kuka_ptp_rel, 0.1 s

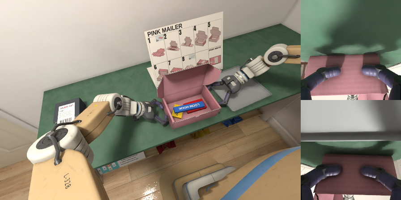R joints 59 32 -87 64 -42 27 -60, 426 -117 27, 0 76 -64, -100 0 0, 35, tips 0 -26 130, 0 26 130. L joints 59 32 -88 64 -41 27 -59, 427 115 27, 0 -77 -64, 100 0 0, 35, tips 0 27 130, 0 -25 130. Torso joints 554. Base. Camera 128 240 610, 55 -11 -83, -30 -95 -7

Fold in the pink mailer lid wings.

R: GRIP(38.3)
L: GRIP(39.1)
L: SET_index({index_x 0.0, index_y -1.1, index_z 0.0})
